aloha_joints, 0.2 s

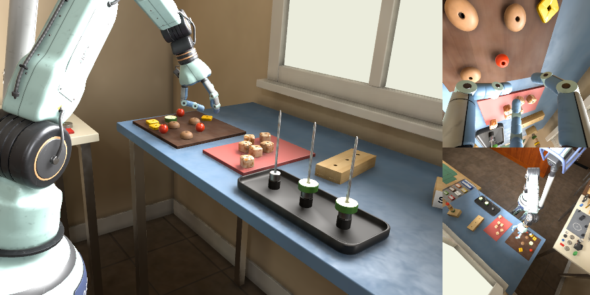R joints -55 22 89 -36 57 80, 396 405 86, 37 -6 -93, 92 -12 38, 44, tips 0 -16 133, 32 19 147, -32 19 146. Torso joints 144. Base. Camera 108 -740 405, 26 90 -35, 96 -27 3
[-0.958, 0.391, 1.548, -0.622, 0.989, 1.389, 0.31, 0.000, -0.016, 0.133, 0.032, 0.019, 0.147, -0.032, 0.019, 0.146, 0.144, 0.000, 0.000, 0.000]

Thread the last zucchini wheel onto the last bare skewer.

[-1.058, 0.452, 1.476, -0.636, 1.059, 1.518, 0.31, 0.000, -0.016, 0.133, 0.032, 0.018, 0.147, -0.032, 0.019, 0.146, 0.144, 0.000, 0.000, 0.000]
